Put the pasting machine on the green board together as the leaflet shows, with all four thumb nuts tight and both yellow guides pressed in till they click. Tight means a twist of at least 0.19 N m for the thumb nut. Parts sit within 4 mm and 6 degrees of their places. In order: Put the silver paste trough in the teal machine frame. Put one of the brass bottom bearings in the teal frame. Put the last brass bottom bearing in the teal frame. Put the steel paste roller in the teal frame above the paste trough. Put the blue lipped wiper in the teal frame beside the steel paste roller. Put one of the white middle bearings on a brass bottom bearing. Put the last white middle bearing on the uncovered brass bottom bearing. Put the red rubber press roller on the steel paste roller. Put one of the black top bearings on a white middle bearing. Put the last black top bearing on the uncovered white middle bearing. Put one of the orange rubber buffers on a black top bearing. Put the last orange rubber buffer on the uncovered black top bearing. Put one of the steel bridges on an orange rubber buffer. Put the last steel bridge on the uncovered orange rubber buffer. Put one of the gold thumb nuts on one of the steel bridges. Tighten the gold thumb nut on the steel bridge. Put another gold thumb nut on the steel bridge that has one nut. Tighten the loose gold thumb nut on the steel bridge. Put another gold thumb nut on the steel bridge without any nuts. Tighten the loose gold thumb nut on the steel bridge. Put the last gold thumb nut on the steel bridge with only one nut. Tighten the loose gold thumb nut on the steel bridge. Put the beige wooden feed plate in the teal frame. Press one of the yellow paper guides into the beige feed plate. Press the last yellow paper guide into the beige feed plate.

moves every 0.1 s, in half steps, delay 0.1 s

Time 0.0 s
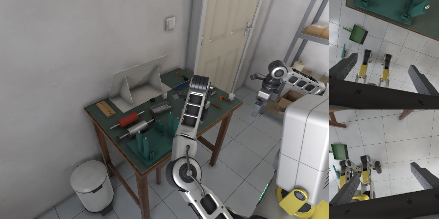C540 R618646428500600500568500574110e682618410 L533640388500600500568500573110e517618325

hold
R500496500 L500496500
R500484500e500484500 L500484500e500484500
R500468500e500468500 L500468500e498468500
R500456500e500456500 L500456500e500456500
R500448500e498452498 L500448500e504452500
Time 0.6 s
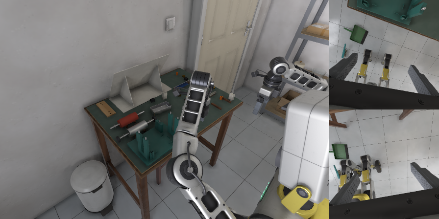C540 R618640428500600500568500573110e682614410 L533635388500600500568500573110e517614325

R500448500e498452498 L500450500e504452500
R500454500e498454498 L500454500e502456500
R500460500e500458500 L500460500e500460500
R500460500e500460500 L500460500e500460500
R500462500e500462500 L500460500e500460500
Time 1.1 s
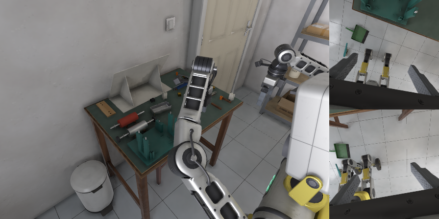C540 R618628428500600500568500573110e681602409 L533623388500600500568500573110e518602326

R500462500e500462500 L500462500e500462500
R500464500e500464502 L500464500e498462500
R500472500e504468504 L500472500e494466499
R500486500e504480504 L500486500e492480499
hold
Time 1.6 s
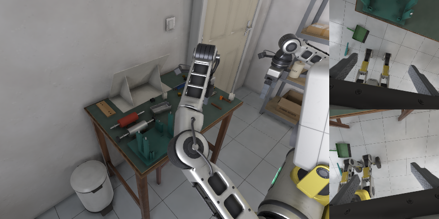C540 R618619428500600500568500574110e682592410 L533613388500600500568500573110e517591325

hold
hold
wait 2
R500500500
R502500502
R506502503498502502500
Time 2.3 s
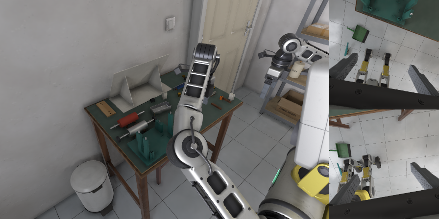C540 R618619428500600500568500574110e682591410 L533613388500600500568500573110e517591325

R508504505498506504500e510510497
R510504505497506506500e513510495
R511504507497506506500e515514495
R515508508495508508500e517518496
R515512510493510509500e519522496
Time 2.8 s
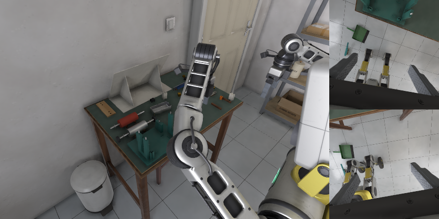C540 R620619430496600498571504571110e685594409 L533613388500600500568500573110e517591325

R515512510493510509500e518526498
R515514510493508509500e518528500
R513518509491508511500e518532500
R511520509489508513500e516536502
R509522509489508513500e514538503
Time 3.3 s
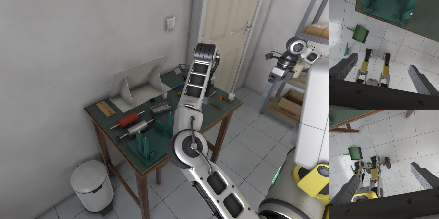C540 R624623432487599492575515564110e690601409 L533613388500600500568500573110e517591325

R503524508489506513500e509538507
R497526508489506513500
R493528507487504513500
R487528507487502513500e499542514
R479528504487498511500e492548521
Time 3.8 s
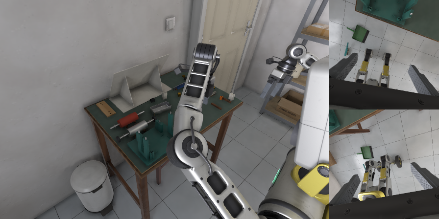C540 R624630435473594481576533556110e692613411 L533613388500600500568500573110e517591325

R472528501487496511500e487548525
R466524498487496509500e481538524
R460520496489494507500e477530526
R456518495491490507500e471528529
R452514493493490505500e464526532
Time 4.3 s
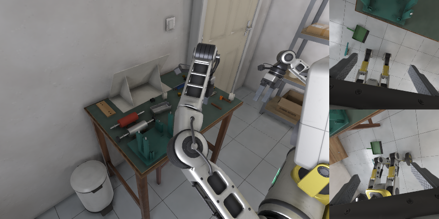C540 R616637435465589469570546554110e688623417 L533613388500600500568500573110e517591325

R453512491496488502500e463514528 Le498498500
R452510493498488500500e463500526 Le502500500
R450504495500486498500e457496528
R448502495502486496500e453486529 Le502498500
R454502495507488495500e460480522
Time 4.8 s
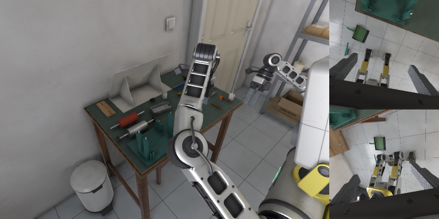C540 R606640433467587463564550558110e678627425 L533613388500600500568500573110e517590325

R464500496509490493500e464476516
R468496499511490491500e462470516
R472494503513492491500e465464512
R476492503513494489500e473464507
R481490504513496489500e471458505
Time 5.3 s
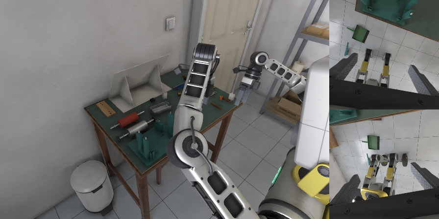C540 R594639432478592467560539569110e668619430 L532613388500600500568500573110e517590325

R485488508515496490500e476458501
R489486511515498490500e480458498
R493486511515500490500e484458494
R497486512515502490500e487458493
R501484514515502490500e489460491
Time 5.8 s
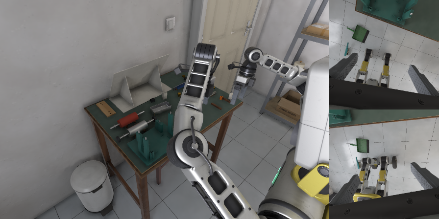C540 R590636435489597479562523575110e662608430 L533613388500600500568500573110e517590325

R503484514515502492500e493462489
R505484515515504493500e495466487
R507484513513504493500e497470488
R507486513511504493500e497474490
R507488511509504495500e499478490
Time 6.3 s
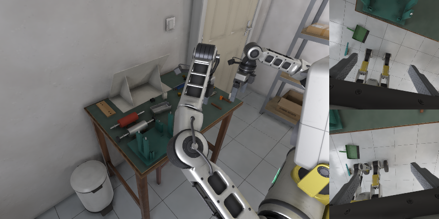C540 R591632438496600493565508575110e660599427 L533613388500600500568500573110e517591325

R507488509508504497500e499482492
R505490507506502497500e499486494
R504494504504502496500e498490496
R502498504e500494496
R502498502
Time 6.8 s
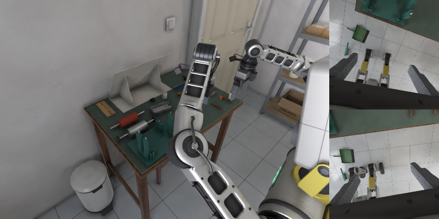C540 R592629440500600499567501574110e660594425 L533613388500600500568500573110e517590325

hold
hold
hold
B501500497
B506500489
B513500476
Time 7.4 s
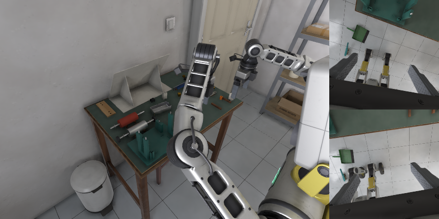C540 R593629441500600500568500573110e660594424 L533613388500600500568500573110e517590326

L500502504 B520499462
B526499450
R502502502 L502500502 B531498440
R502500500 B534498433
L502500502 B537498428
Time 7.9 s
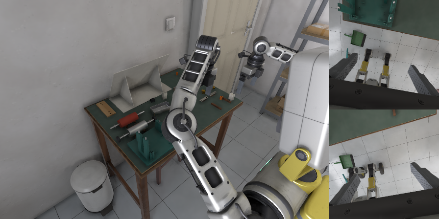C540 R605629450500600500578500562110e669594424 L538613407500600500579500562110e512590348

R502500500 B538498426
B538497426
B537497429
B534498434
B529498442
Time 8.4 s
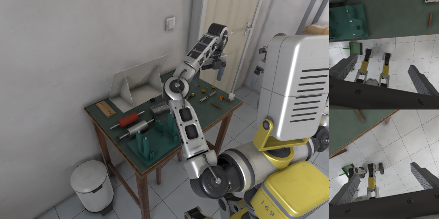C540 R628629461500600500591500541110e684594419 L552613437500600500591500540110e513590389

B524499452
B518499464
R498500500 L498500498 B511500478
hold
R496498500 L496498498 B503500504
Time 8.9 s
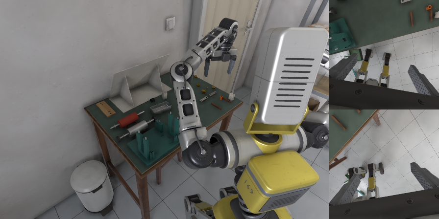C540 R646629466500600500597500523110e693594414 L567614456500600500597500523110e519590413

B506500516
B511500527
B515501538
B519501547
R498500502 B523501556
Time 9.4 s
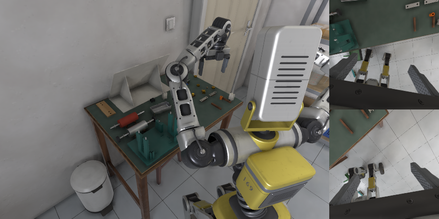C540 R636629474500600500595500530110e686594426 L558613458500600500596500530110e513590411

L498502500 B525501564
B527502570
B529502574
R498500500 L498498500 B531502577
R498500500 B531502579
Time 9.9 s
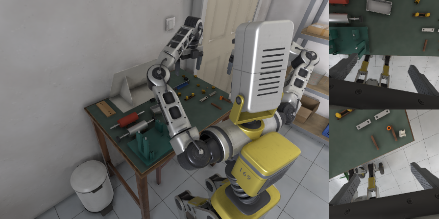C540 R599629495500600500585500552110e660594461 L528613460500600500585500552110e495590404

L498500500 B531502579
B530502577
B528502573
B526502568
B524502561
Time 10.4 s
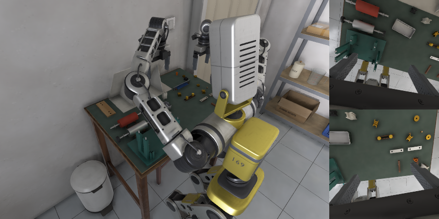C540 R551629507500600500567500575110e619593492 L492613453500600500567500574110e477590390

L502500500 B521501553
R502500500 B518501545
B514500535
R502500500 B509500524
B504500512
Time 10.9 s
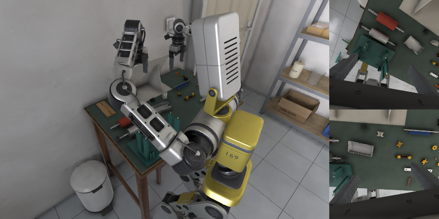C540 R520629508500600500552500585110e588594505 L472613444500600500552500585110e468590379

R504500500 L504498502
hold
hold
hold
hold
